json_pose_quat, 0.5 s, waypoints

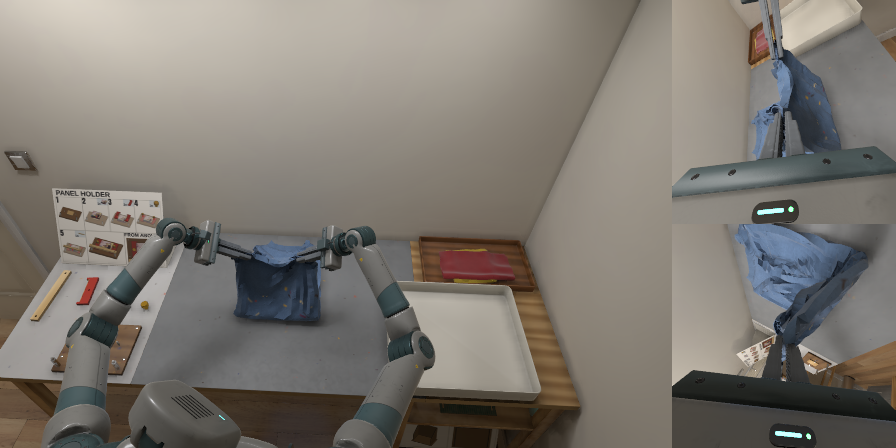R 779 -97 273, 27 70 -66, -93 0 -38, 8. L 779 83 274, 27 -71 -65, -93 0 -38, 6. Base. Camera -148 -235 1349, 71 2 -70, 5 -100 2
{"right": {"position": [0.779, -0.097, 0.273], "rotation": [0.389, -0.694, 0.590, 0.139], "gripper": 0.008}, "left": {"position": [0.779, 0.083, 0.274], "rotation": [0.140, 0.590, -0.691, 0.392], "gripper": 0.006}, "base": [0.000, 0.000, 0.000]}

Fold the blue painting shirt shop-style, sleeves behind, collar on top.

{"right": {"position": [0.737, -0.098, 0.273], "rotation": [0.388, -0.694, 0.590, 0.142]}, "left": {"position": [0.736, 0.083, 0.273], "rotation": [0.143, 0.590, -0.692, 0.391], "gripper": 0.000}, "base": [0.035, 0.000, -0.002]}
